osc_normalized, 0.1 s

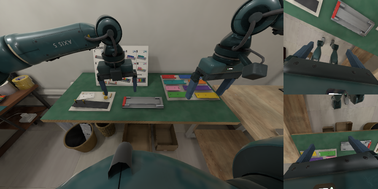R 318 -269 1139, 0 0 -100, 0 100 0, 110. L 419 27 1107, 0 0 -100, 3 -100 0, 107. Base. Camera 111 -13 1363, 72 -11 -68, -16 -99 0

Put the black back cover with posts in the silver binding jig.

[0.000, 0.000, 0.000, 0.000, 0.000, 0.000, -1.00, 0.038, 0.056, -0.023, 0.000, 0.000, 0.092, -0.89, 0.000, 0.000, 0.000]
